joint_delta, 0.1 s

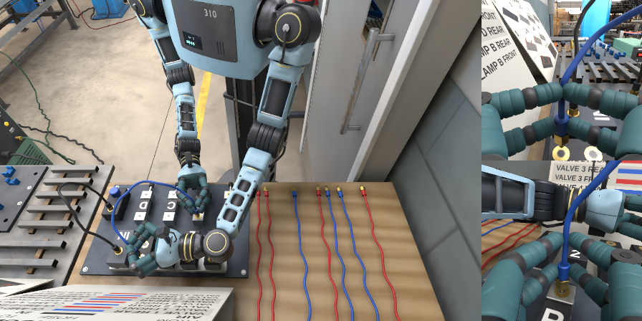R joints -10 -2 -40 86 -29 11 107, 425 142 942, 71 70 0, 70 -71 8, 2, tips 19 -5 132, 19 13 131, -19 13 131, -19 -10 130. L joints 22 -1 9 59 89 -65 -10, 612 84 971, 53 -85 -2, -85 -53 0, 0, tips 18 7 108, 19 -7 108, -19 -11 108, -19 11 108. Torso joints 806. Base. Camera 670 483 1591, -52 -38 -77, -53 84 -6

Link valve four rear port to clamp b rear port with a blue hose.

R501500499499500499500498t500517491i500479489m500480491r500519491 L500502500498499500496501t500493495i500508494m500509494r500491494 B500500500
